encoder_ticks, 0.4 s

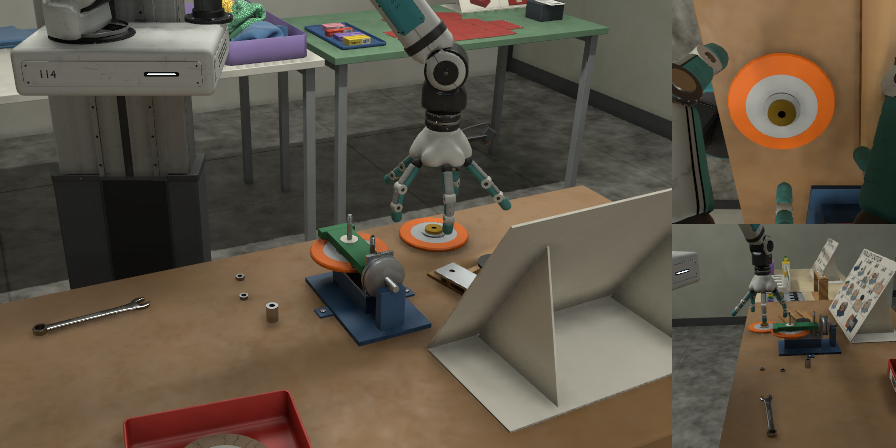R joints -80 58 83 0 39 111, 170 600 64, 0 0 -100, 86 -51 0, 144, tips 0 -80 147, 113 -36 129, 47 65 146, -46 65 147, -113 -37 129. Torso joints 861. Camera 1439 381 664, -89 3 -45, 3 100 1
1142,2703,2992,2047,2495,3306,144,0,-80,147,113,-36,129,47,65,146,-46,65,147,-113,-37,129,861

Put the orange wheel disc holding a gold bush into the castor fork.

1142,2731,2982,2048,2476,3304,144,0,-80,147,114,-37,128,47,65,146,-47,65,147,-113,-37,129,861
